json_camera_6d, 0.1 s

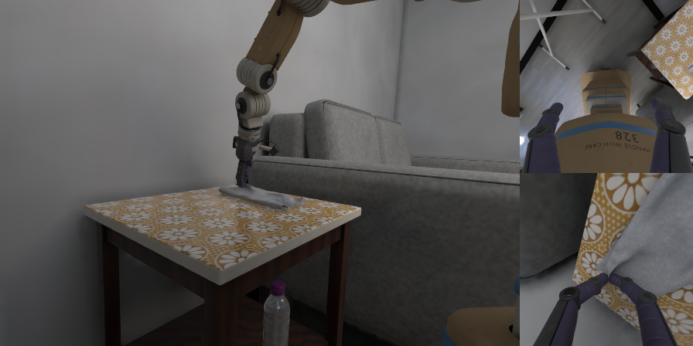R -49 22 818, -13 82 56, -29 51 -81, 0, tips 0 -4 147, 0 11 148. L 101 -276 85, -3 99 11, -9 -12 99, 126, tips 0 75 146, 0 -74 147. Camera 650, 3 -99 -11
{"right": {"position": [-0.049, 0.022, 0.818], "rotation": [0.946, 0.274, -0.173, -0.295, 0.505, -0.811], "gripper": 0.000, "thumb": [0.000, -0.004, 0.147], "index": [0.000, 0.011, 0.148]}, "left": {"position": [0.101, -0.276, 0.085], "rotation": [-0.996, -0.020, -0.092, -0.089, -0.115, 0.989], "gripper": 0.126, "thumb": [0.000, 0.075, 0.146], "index": [0.000, -0.074, 0.147]}}

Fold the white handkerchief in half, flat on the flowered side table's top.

{"right": {"position": [-0.048, 0.026, 0.820], "rotation": [0.942, 0.280, -0.183, -0.300, 0.464, -0.834], "gripper": 0.000, "thumb": [0.000, 0.003, 0.144], "index": [0.000, 0.001, 0.144]}, "left": {"position": [0.101, -0.276, 0.085], "rotation": [-0.996, -0.020, -0.092, -0.089, -0.115, 0.989], "gripper": 0.126, "thumb": [0.000, 0.075, 0.146], "index": [0.000, -0.074, 0.147]}}
